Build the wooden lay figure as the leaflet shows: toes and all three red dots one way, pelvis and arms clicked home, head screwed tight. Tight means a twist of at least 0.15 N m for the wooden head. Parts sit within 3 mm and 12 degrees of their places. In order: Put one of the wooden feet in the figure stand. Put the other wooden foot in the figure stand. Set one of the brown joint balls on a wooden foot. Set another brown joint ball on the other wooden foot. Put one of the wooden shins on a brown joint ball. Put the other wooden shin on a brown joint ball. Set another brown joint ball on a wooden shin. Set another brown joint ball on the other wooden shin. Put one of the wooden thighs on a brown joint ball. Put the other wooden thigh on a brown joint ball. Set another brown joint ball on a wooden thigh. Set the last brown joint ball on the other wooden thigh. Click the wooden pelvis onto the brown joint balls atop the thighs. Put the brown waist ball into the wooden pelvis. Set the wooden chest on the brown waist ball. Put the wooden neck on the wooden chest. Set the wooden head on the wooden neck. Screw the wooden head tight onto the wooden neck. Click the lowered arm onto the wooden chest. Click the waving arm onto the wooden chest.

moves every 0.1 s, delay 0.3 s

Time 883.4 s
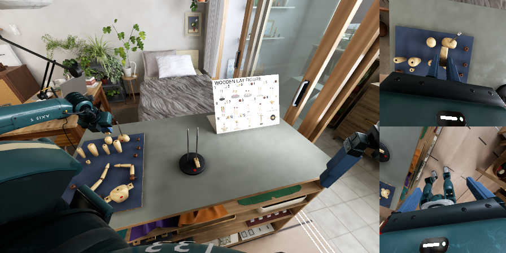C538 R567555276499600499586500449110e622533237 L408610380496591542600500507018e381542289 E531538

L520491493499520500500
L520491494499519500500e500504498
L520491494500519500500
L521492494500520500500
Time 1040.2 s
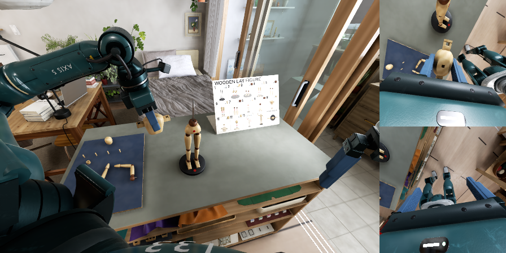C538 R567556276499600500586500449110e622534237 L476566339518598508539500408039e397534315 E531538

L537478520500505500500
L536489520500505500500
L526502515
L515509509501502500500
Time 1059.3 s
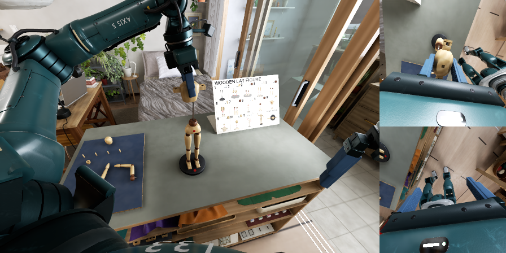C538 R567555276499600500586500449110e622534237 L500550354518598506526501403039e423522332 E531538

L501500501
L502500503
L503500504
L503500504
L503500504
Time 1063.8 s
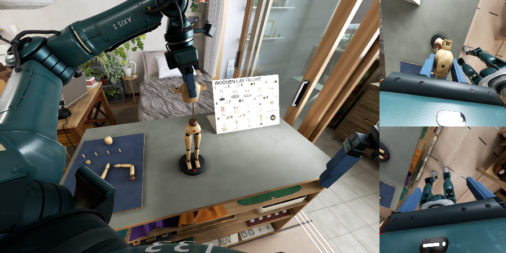C538 R567555276499600500586500449110e622534237 L501550354518598505526500403039e423522332 E531538

L502501505
L503500505
L503500505
L502501505
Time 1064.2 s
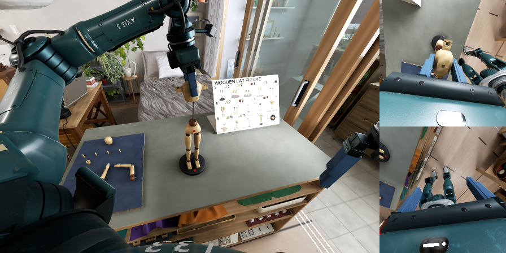C538 R567555276499600500586500449110e622534237 L502550356518598505526500403039e425522333 E531538

L502501505
L502502504
L501503502
L501504501
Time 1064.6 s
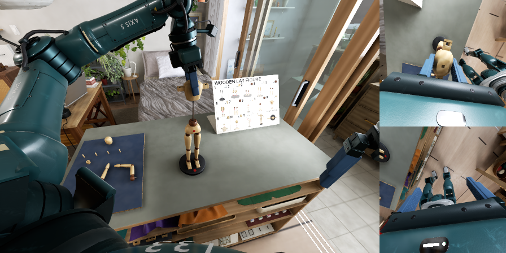C538 R567555276499600500586500449110e622534237 L503550358518598505526500403039e426522334 E531538

L500505500
L500506500
L500505500
L500505500
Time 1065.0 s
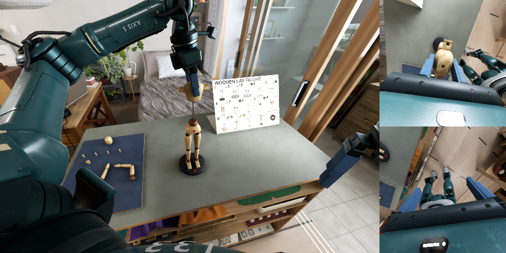C538 R567555276499600500586500449110e622534237 L504552359518598505526500403039e427523334 E531538

L500505500
L500506500
L500505500
L500500500
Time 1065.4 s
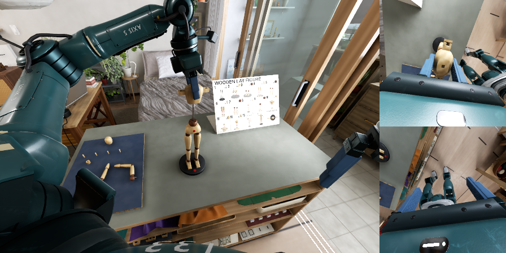C538 R567555276499600500586500449110e622534237 L504554359518598505526500403039e426524334 E531538

hold
hold
hold
hold
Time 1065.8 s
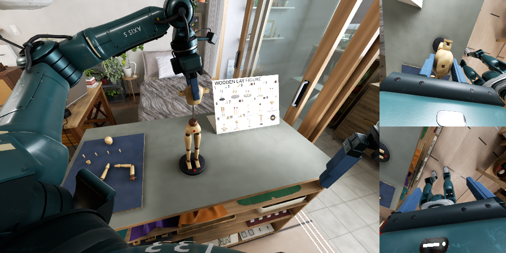C538 R567555276499600500586500449110e622534237 L504555359518598506526501403039e426524334 E531538

hold
L500499500499500501500
hold
L499498500
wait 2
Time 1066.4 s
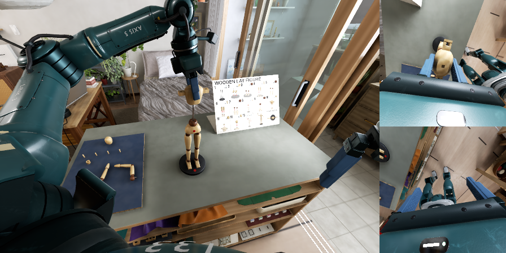C538 R567555276499600500586500449110e622534237 L504554359518598505526500403039e426524334 E531538

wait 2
L499501500
L499503500
L499505499
L500506500
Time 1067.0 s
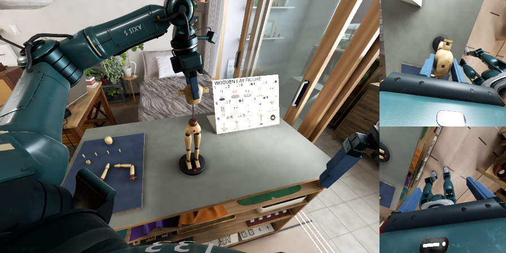C538 R567555276499600500586500449110e622534237 L504554359518598505526500403039e426524334 E531538

L500500500
hold
hold
hold
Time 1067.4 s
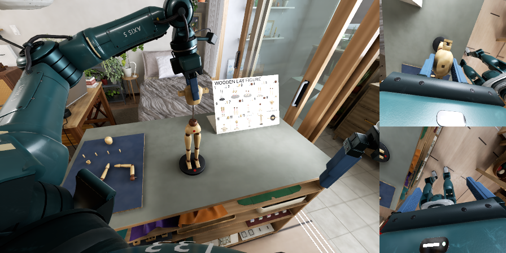C538 R567555276499600500586500449110e622534237 L504555359518598505526500403039e426524334 E531538

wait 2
L500499500
L500498500500499499500
hold
L500499500500500500500
L501499500500500501500
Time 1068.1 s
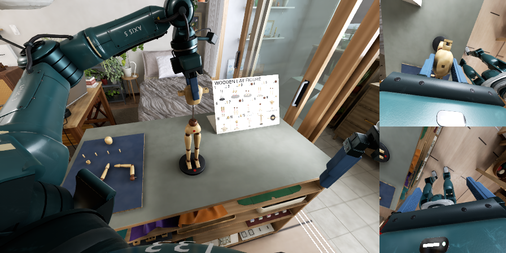C538 R567555276499600500586500449110e622534237 L504554359518598505526500403039e426524334 E531538

hold
L500500500
hold
hold
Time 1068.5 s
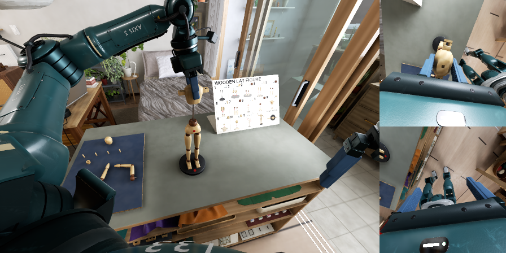C538 R567555276499600500586500449110e622534237 L504554359518598505527500404039e427524334 E531538

hold
L500501500
L500503500
L500505500
L500505500
